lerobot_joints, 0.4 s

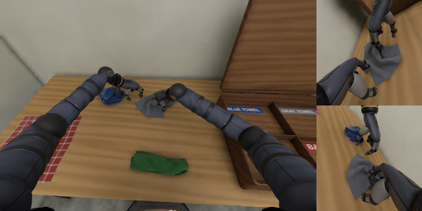R joints 49 20 -60 88 36 -64 24, 593 -10 69, 2 1 -100, 85 53 2, 51, tips 15 14 124, 24 79 125, 7 80 125, -10 40 66, -21 39 60. L joints 57 25 -52 57 81 -62 -47, 663 140 69, 1 -2 -100, -46 89 -3, 50, tips 15 -14 124, 24 -79 126, 6 -79 125, -10 -40 66, -21 -39 60. Torso joints 724. Base. Head 0 50. Camera 127 0 631, 64 0 -77, 0 -100 0
{"right_j1.pos": 49.4, "right_j2.pos": 20.0, "right_j3.pos": -60.4, "right_j4.pos": 87.6, "right_j5.pos": 36.2, "right_j6.pos": -63.8, "right_j7.pos": 24.4, "right_grip.pos": 53, "right_thumb_x.pos": 15.1, "right_thumb_y.pos": 13.8, "right_thumb_z.pos": 124.4, "right_index_x.pos": 23.7, "right_index_y.pos": 79.2, "right_index_z.pos": 125.4, "right_middle_x.pos": 6.5, "right_middle_y.pos": 79.5, "right_middle_z.pos": 125.3, "right_ring_x.pos": -9.8, "right_ring_y.pos": 40.2, "right_ring_z.pos": 66.0, "right_little_x.pos": -20.9, "right_little_y.pos": 39.3, "right_little_z.pos": 59.9, "left_j1.pos": 57.2, "left_j2.pos": 24.6, "left_j3.pos": -52.4, "left_j4.pos": 57.4, "left_j5.pos": 80.5, "left_j6.pos": -62.5, "left_j7.pos": -46.7, "left_grip.pos": 52, "left_thumb_x.pos": 15.3, "left_thumb_y.pos": -14.0, "left_thumb_z.pos": 124.3, "left_index_x.pos": 24.1, "left_index_y.pos": -79.2, "left_index_z.pos": 125.5, "left_middle_x.pos": 6.5, "left_middle_y.pos": -79.2, "left_middle_z.pos": 125.3, "left_ring_x.pos": -9.7, "left_ring_y.pos": -39.9, "left_ring_z.pos": 65.9, "left_little_x.pos": -20.9, "left_little_y.pos": -38.8, "left_little_z.pos": 59.8, "t1.pos": 723.6, "forward.pos": 0.0, "left.pos": 0.0, "turn_left.pos": 0.0, "pan.pos": 0.0, "tilt.pos": 50.0}

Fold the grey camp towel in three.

{"right_j1.pos": 47.8, "right_j2.pos": 17.3, "right_j3.pos": -61.4, "right_j4.pos": 81.1, "right_j5.pos": 34.2, "right_j6.pos": -58.5, "right_j7.pos": 22.8, "right_grip.pos": 52, "right_thumb_x.pos": 14.9, "right_thumb_y.pos": 13.5, "right_thumb_z.pos": 124.3, "right_index_x.pos": 24.4, "right_index_y.pos": 79.4, "right_index_z.pos": 125.2, "right_middle_x.pos": 6.5, "right_middle_y.pos": 79.3, "right_middle_z.pos": 124.9, "right_ring_x.pos": -9.9, "right_ring_y.pos": 40.1, "right_ring_z.pos": 65.8, "right_little_x.pos": -21.1, "right_little_y.pos": 39.5, "right_little_z.pos": 59.7, "left_j1.pos": 59.9, "left_j2.pos": 14.1, "left_j3.pos": -52.0, "left_j4.pos": 39.0, "left_j5.pos": 82.8, "left_j6.pos": -61.6, "left_j7.pos": -60.4, "left_grip.pos": 52, "left_thumb_x.pos": 15.4, "left_thumb_y.pos": -14.1, "left_thumb_z.pos": 124.3, "left_index_x.pos": 23.7, "left_index_y.pos": -79.8, "left_index_z.pos": 125.5, "left_middle_x.pos": 6.1, "left_middle_y.pos": -78.4, "left_middle_z.pos": 125.6, "left_ring_x.pos": -9.7, "left_ring_y.pos": -39.9, "left_ring_z.pos": 65.8, "left_little_x.pos": -20.7, "left_little_y.pos": -38.6, "left_little_z.pos": 59.8, "t1.pos": 723.6, "forward.pos": 0.0, "left.pos": 0.0, "turn_left.pos": 0.0, "pan.pos": 0.0, "tilt.pos": 50.1}
